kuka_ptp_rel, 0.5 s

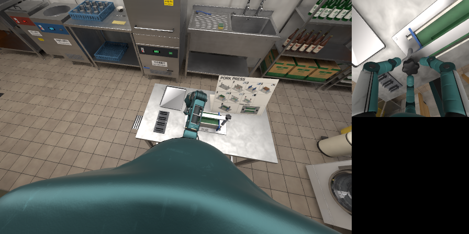R joints 6 22 88 20 -75 150, 557 -14 141, -1 0 -100, -91 -42 1, 49, tips 0 -32 152, 28 16 153, -28 16 153. Torso joints 838. Base. Camera 94 12 865, 47 8 -88, 17 -99 0

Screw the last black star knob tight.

PTP_REL {A1 3.18, A2 11.90, A3 -20.71, A4 17.22, A5 -26.80, A6 -54.31}
